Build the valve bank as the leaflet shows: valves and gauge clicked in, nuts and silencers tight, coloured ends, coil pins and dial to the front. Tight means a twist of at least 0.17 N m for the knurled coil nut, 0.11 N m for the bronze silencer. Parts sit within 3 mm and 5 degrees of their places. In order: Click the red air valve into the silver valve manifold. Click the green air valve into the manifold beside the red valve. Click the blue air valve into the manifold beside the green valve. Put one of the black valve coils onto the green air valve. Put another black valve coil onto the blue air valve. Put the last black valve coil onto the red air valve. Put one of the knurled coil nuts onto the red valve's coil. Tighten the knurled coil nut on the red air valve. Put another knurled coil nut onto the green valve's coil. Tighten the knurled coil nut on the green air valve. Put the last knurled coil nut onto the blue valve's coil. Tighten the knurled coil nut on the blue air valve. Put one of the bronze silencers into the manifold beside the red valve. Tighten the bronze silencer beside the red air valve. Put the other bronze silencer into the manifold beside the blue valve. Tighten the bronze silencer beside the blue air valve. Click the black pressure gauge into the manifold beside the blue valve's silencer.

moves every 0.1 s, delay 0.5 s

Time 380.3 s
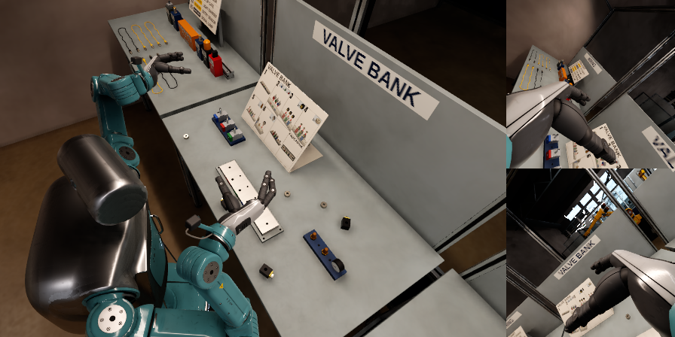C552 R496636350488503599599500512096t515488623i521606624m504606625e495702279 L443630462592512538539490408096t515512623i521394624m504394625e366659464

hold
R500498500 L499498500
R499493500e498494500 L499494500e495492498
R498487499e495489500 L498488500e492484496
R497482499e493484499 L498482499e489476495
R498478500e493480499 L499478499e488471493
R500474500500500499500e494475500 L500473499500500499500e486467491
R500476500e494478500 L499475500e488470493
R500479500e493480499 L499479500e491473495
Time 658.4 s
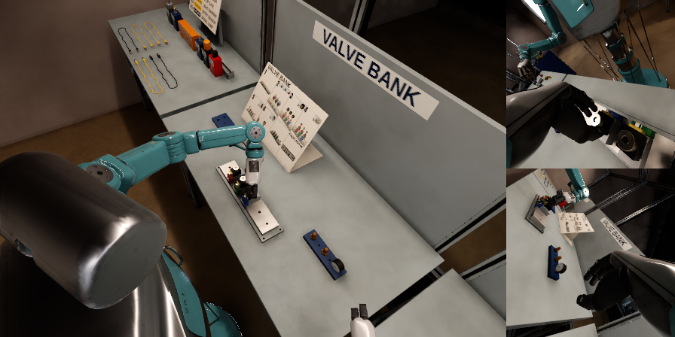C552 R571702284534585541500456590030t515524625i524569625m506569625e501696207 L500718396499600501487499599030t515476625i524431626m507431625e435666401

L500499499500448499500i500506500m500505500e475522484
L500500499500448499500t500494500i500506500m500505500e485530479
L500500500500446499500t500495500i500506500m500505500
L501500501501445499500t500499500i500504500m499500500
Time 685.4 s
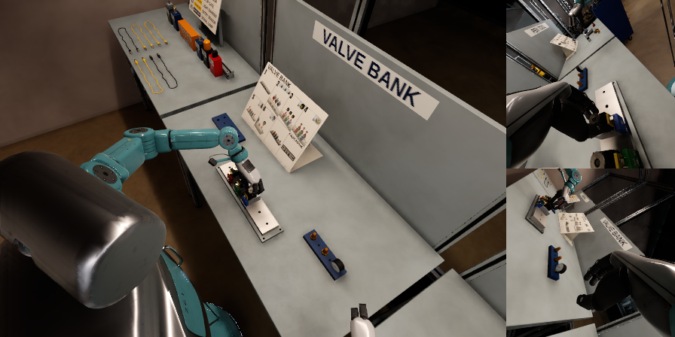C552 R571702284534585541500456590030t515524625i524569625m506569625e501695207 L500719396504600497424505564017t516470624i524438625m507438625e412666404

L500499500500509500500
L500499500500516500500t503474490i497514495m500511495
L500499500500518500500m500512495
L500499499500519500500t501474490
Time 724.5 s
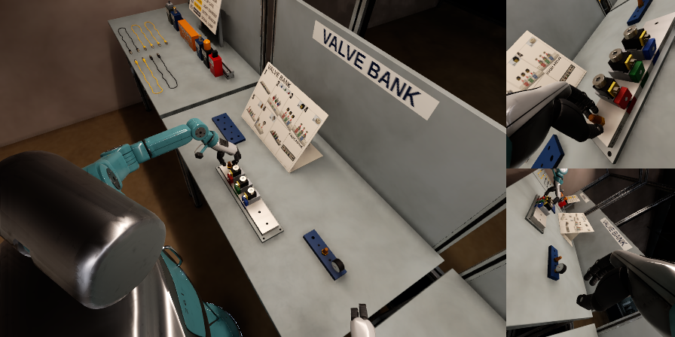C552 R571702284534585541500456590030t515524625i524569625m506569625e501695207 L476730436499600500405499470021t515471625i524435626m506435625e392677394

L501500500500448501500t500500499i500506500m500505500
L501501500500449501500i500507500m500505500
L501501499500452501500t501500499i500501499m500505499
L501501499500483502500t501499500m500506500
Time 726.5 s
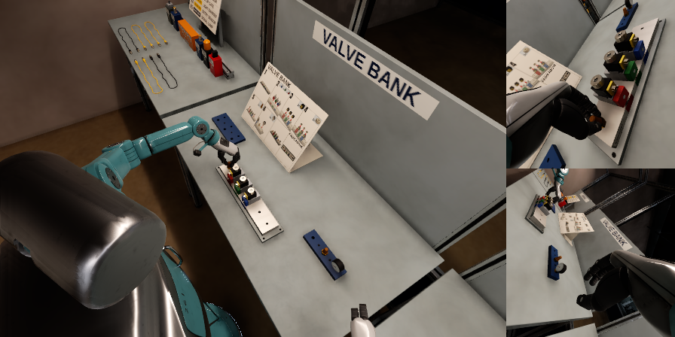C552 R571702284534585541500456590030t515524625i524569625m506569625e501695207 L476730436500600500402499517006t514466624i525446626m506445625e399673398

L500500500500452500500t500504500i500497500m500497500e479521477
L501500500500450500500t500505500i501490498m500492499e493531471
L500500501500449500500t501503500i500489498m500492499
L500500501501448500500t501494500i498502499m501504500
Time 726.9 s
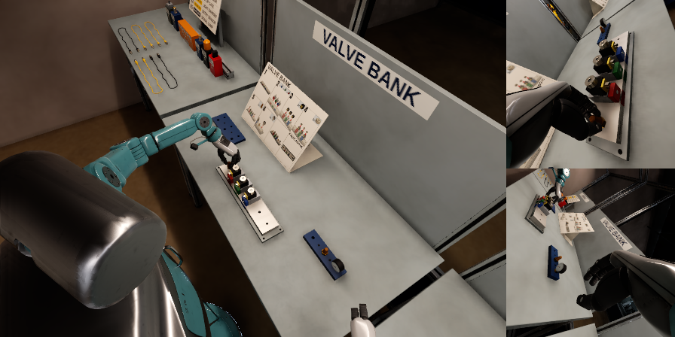C552 R571702284534585541500456590030t515524625i524569625m506569625e501695207 L476730437499600500401499511009t514468624i525444626m506443626e398673398

L500500500501448500500t501493500i498499500m501504500
L501499500501448500500i499498500
L501499500500449500500t500495500m500505500
L502500500500449501500t501500500
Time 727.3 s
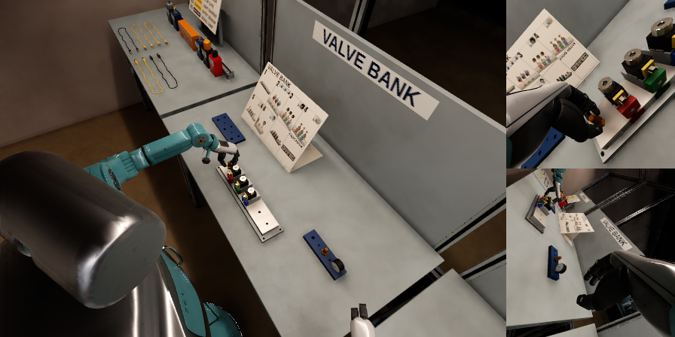C552 R571702284534585541500456590030t515524625i524569625m506569625e501695207 L476730436499600499418499443021t514472624i526436625m506436625e393683388

L502500500500449501500t501500500
L502500499501471501500i500499501m500505500
L502500499501511501500t501497499m500501499
L501500499500540501500t501490498i499502500m499504498
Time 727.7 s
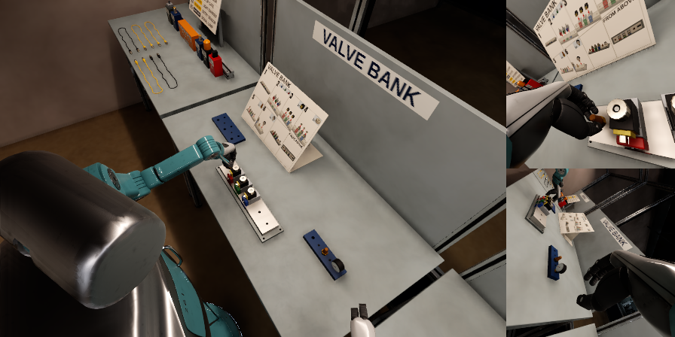C552 R571702284534585541500456590030t515524625i524569625m506569625e501695207 L476730437500600500471500404014t515467625i524435625m507440625e402692380

L501500499499551500500t502483495i499506498m499506496
L501500500499552500500t501480493i499508497m499509495
L501500501500552500500i499506498
L502500500500552499500t500482493m500509496
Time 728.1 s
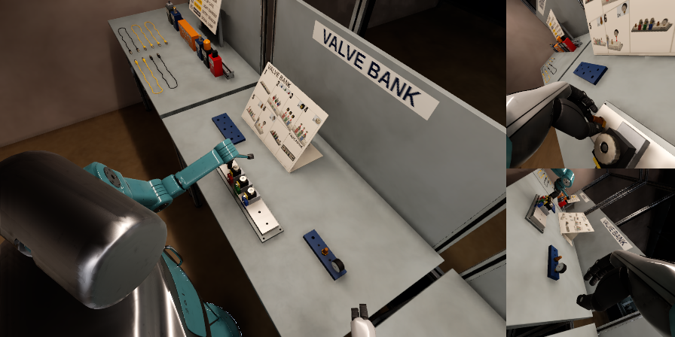C552 R571702284534585541500456590030t515524625i524569625m506569625e501695207 L476730437500600500515500401015t515469625i524432626m507445626e418696374

L502499500499551499500t500483494
L503499500499550499500
L503500499499550499500
L502499499499549499500
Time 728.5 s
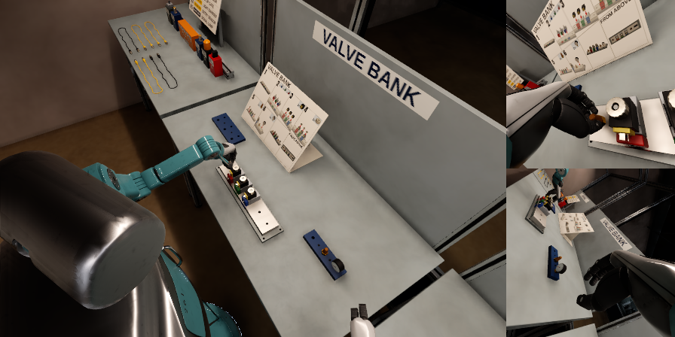C552 R571702284534584541500456590030t515524625i524569625m506569625e501695207 L475730436499600500452499413007t517464624i523439623m506445625e403693379

L502499498499550500500t494484494i500504499m500506497
L503498497499542499500
L503498497499523499500t491487495i500506499
hold
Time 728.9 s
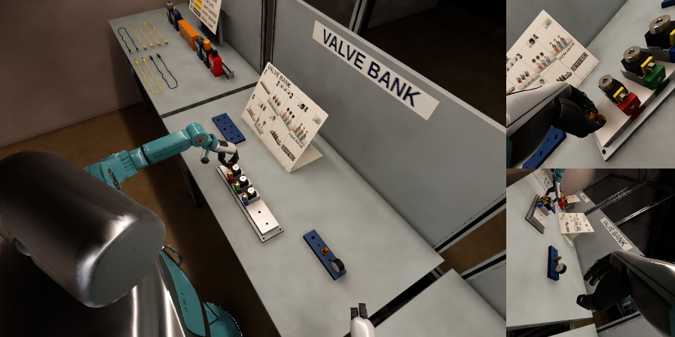C552 R571702284534585541500456590030t515524625i524569625m506569625e501695207 L475730437499600501403499478005t521463624i523438624m506447625e393677394

hold
hold
L500499499500500500500t489487495i499506498m500502499
hold
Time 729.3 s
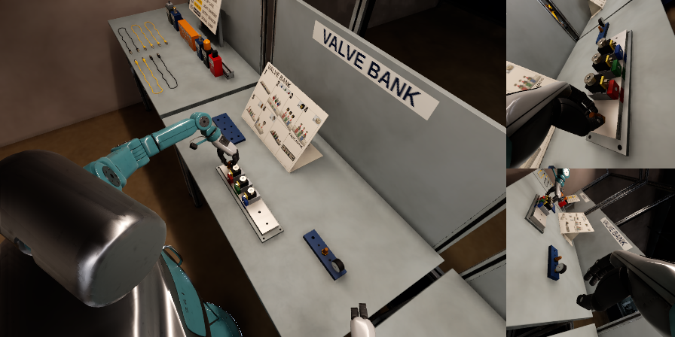C552 R571702285534585541500457590030t515524625i524569625m506569625e501695207 L475730438500600501405500531002t523461623i523437624m506449624e402674399

hold
L501500499t488488495
L500500500500500500500
hold
hold
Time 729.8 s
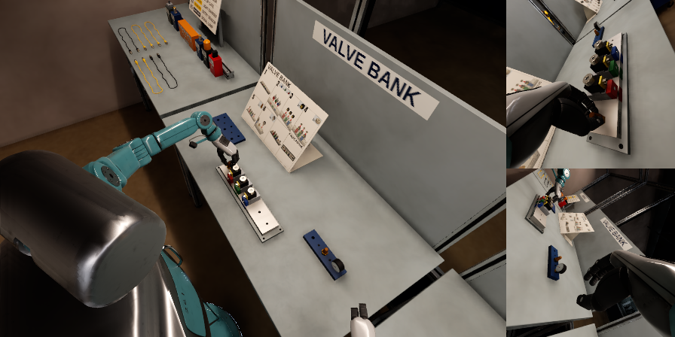C552 R571702284534585541500456590030t515524625i524569625m506569625e501695207 L475730438500600501405499533002t522461623i524437624m506449624e404673399

Lt494487495i499509497m500504498
Lt501490497m500506497
Lt503490497
L500500499500499500500t502494498i499505499m500504498
L501499497499496500500t500499499i500501500m499500500
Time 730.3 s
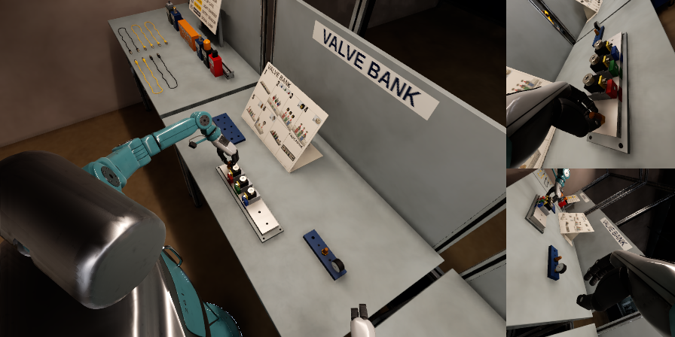C552 R571702284534585541500456590030t515524625i524569625m506569625e501695207 L475730438500600501405500532001t511459622i524437625m506449624e404673399

L502499496498489500500t499501499i500499500m499498500
L501500496499474501500t500501499i500498500m499497500
L500500497500461501500t501501499i500497500m500496500
L500499497500455500500t501502500i500496500m500496501
L501500498500454499500t503509501i500492500m501488501e482511486
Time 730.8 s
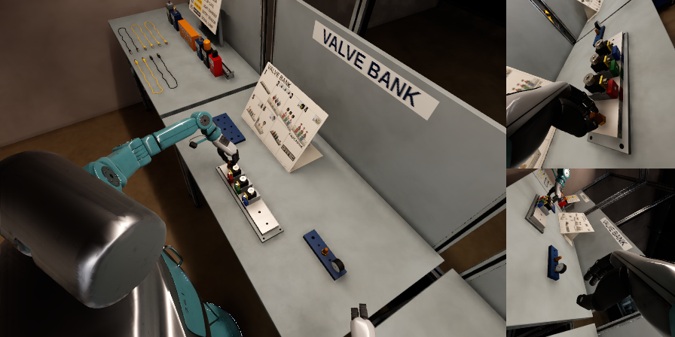C552 R571702284534585541500456590030t515524625i524569625m506569625e501695207 L476730438500600501405500531001t511460623i524437624m506449624e404673399

L502500498500454499500t505512502i500492501m501483501
L501500499500458499500t506514502m501483500
L500501501501468498500t503507501i500499500m501493500
L500503501502477499500t501502500i500502500m500500501
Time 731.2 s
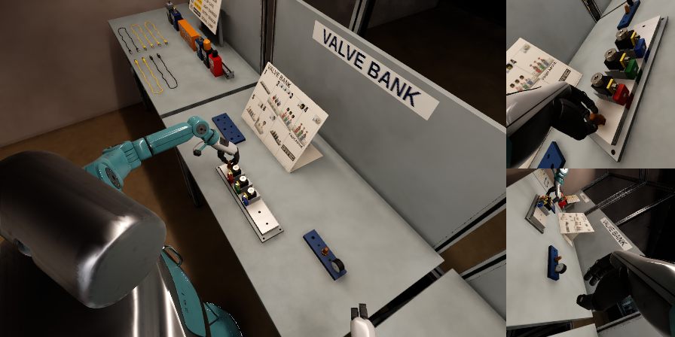C552 R571702284534585541500456590030t515524625i524569625m506569625e501695207 L476730437498600500402498481007t509463622i524435624m505446624e393675395

L500504500502481499500t500499500i500504500m500503501
L500504500502482499500
L499505499502483500500
L500504499502486500500t500497500i500502500m500504499
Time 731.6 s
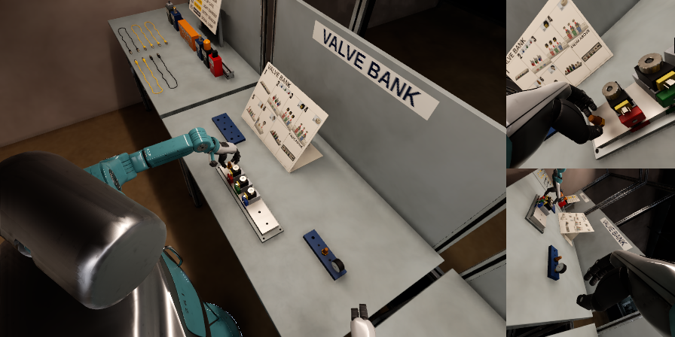C552 R571702284534585541500456590030t515524625i524569625m506569625e501695207 L476730436500600499425499433031t514475624i524427625m506429625e392681390

L501503500501492500500t500496500i500504500m500506500
L500501500500498500500i500504500
L500500500500501500500t500496500i500504500m500505500
L500500500500502500500t500496500i500505500m500505500
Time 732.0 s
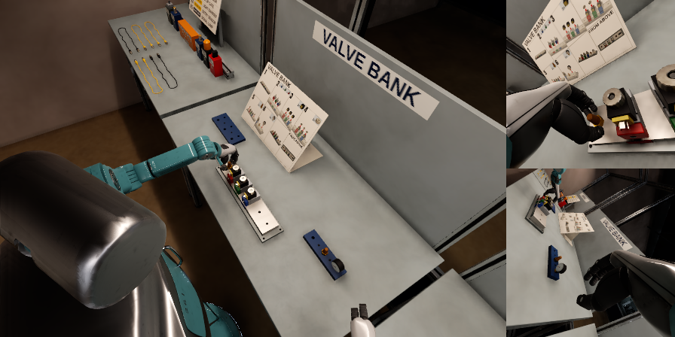C552 R571702284534585541500456590030t515524625i524569625m506569625e501695207 L476732437501600502447502415029t515475624i524431625m506431626e396688384

L500500500500502500500t500501500m500505500
L500500501500504500500i500505500m500505500
L500500501500511500500i500505500m500500499
L500500500500517500500i500505500m500499499
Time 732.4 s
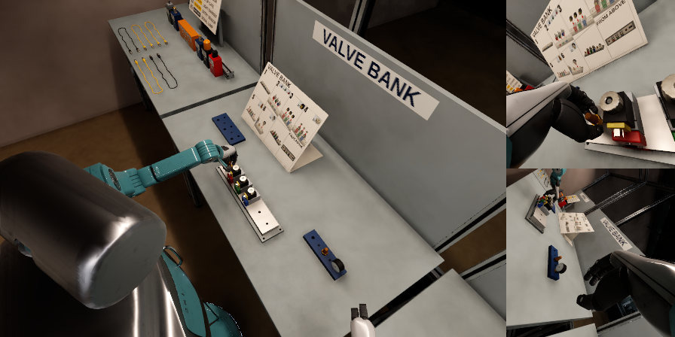C552 R571702284534585541500456590030t515524625i524569625m506569625e501695207 L476733436501600503456503410020t515472624i524435625m506437625e398690381

L499500499500519500500t501492498i499502499m500505498
L499501499500520500500t501485496i498505497m499509497
L500501499500520500500t502482495i498508497m499511497
L500500499499520500500t501481494i498511496m499510496
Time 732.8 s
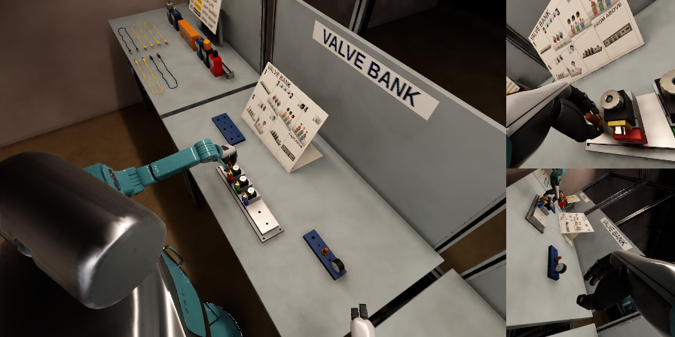C552 R571702284534585541500456590030t515524625i524569625m506569625e501695207 L476733437501600503448503415017t515473624i524440625m507441626e397689383

L500500499499520500500t501478493i498513496m500511495
L500500499500520500500t500475491i497515494m500512494
L500500499500520500500t500472488i497517493m499513493
L500500498499517500500t499471487i497518492m499514492
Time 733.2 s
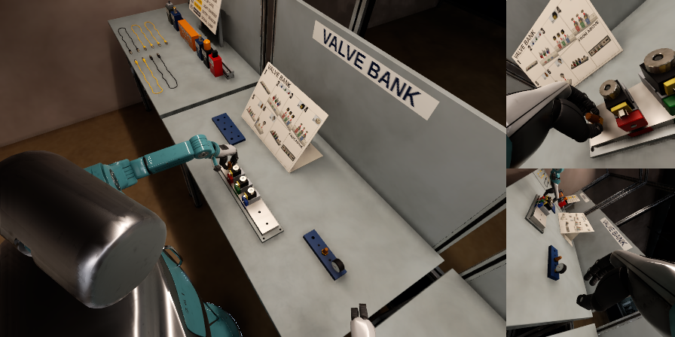C552 R571702284534585541500456590030t515524625i524569625m506569625e501695207 L476733437502600503426504433013t516469624i524440625m506443625e391683388

L500500498499510500500t498471487
hold
Lt496472488i496518493
hold
